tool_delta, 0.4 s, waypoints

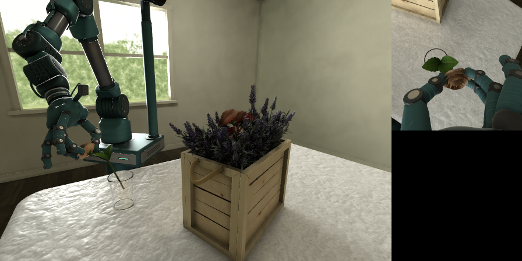R -287 173 480, 51 78 -35, -43 -12 -90, 28, tips 0 -25 144, 35 77 145, 12 21 146, -12 22 146, -35 77 145. Camera 361, 0 25 97, 100 1 0

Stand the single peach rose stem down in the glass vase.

R473495535505508505485t500513496i500500500m500489497r500489497l500500500
